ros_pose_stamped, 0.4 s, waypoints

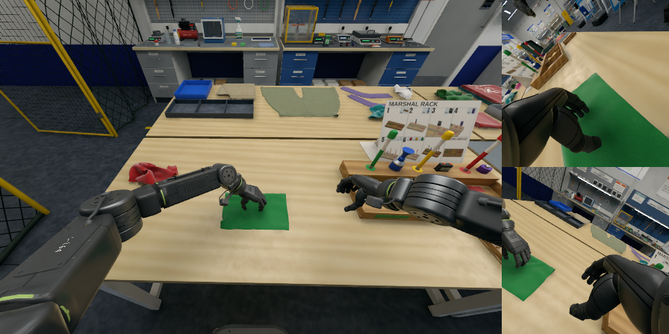R 429 -259 215, 9 26 -96, 100 -1 9, 44, tips 12 11 105, 18 68 105, 3 68 105, -11 68 102, -24 69 92. L 517 -8 29, 0 0 -100, 1 100 0, 44, tips 13 -11 105, 18 -67 106, 3 -68 105, -11 -68 102, -24 -69 92. Base. Head 0 45. Camera 135 -2 636, 71 0 -71, 0 -100 0
right_pose: {position: {x: 0.4293, y: -0.2587, z: 0.2153}, orientation: {x: -0.701, y: -0.700, z: -0.123, w: 0.060}}
right_gripper: {position: 0.0442}
right_thumb: {thumb_x: 0.0120, thumb_y: 0.0109, thumb_z: 0.1046}
right_index: {index_x: 0.0181, index_y: 0.0677, index_z: 0.1050}
right_middle: {middle_x: 0.0032, middle_y: 0.0676, middle_z: 0.1051}
right_ring: {ring_x: -0.0105, ring_y: 0.0676, ring_z: 0.1020}
right_little: {little_x: -0.0235, little_y: 0.0695, little_z: 0.0919}
left_pose: {position: {x: 0.5172, y: -0.0082, z: 0.0286}, orientation: {x: -0.007, y: -1.000, z: -0.002, w: 0.001}}
left_gripper: {position: 0.0435}
left_thumb: {thumb_x: 0.0125, thumb_y: -0.0113, thumb_z: 0.1046}
left_index: {index_x: 0.0177, index_y: -0.0674, index_z: 0.1055}
left_middle: {middle_x: 0.0033, middle_y: -0.0675, middle_z: 0.1052}
left_ring: {ring_x: -0.0107, ring_y: -0.0677, ring_z: 0.1022}
left_little: {little_x: -0.0236, little_y: -0.0694, little_z: 0.0920}
base: {forward: 0.0000, left: 0.0000, turn_left: 0.000}
head: {pan: -0.001, tilt: 0.786}

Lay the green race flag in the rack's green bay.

right_gripper: {position: 0.0444}
right_thumb: {thumb_x: 0.0121, thumb_y: 0.0107, thumb_z: 0.1046}
right_index: {index_x: 0.0181, index_y: 0.0678, index_z: 0.1050}
right_ring: {ring_x: -0.0105, ring_y: 0.0678, ring_z: 0.1020}
right_little: {little_x: -0.0235, little_y: 0.0692, little_z: 0.0919}
left_pose: {position: {x: 0.5210, y: -0.0059, z: 0.0100}, orientation: {x: -0.007, y: -1.000, z: 0.002, w: -0.002}}
left_gripper: {position: 0.0434}
left_thumb: {thumb_x: 0.0126, thumb_y: -0.0117, thumb_z: 0.1046}
left_index: {index_x: 0.0177, index_y: -0.0670, index_z: 0.1055}
left_middle: {middle_x: 0.0033, middle_y: -0.0667, middle_z: 0.1052}
left_ring: {ring_x: -0.0107, ring_y: -0.0672, ring_z: 0.1022}
left_little: {little_x: -0.0235, little_y: -0.0690, little_z: 0.0919}
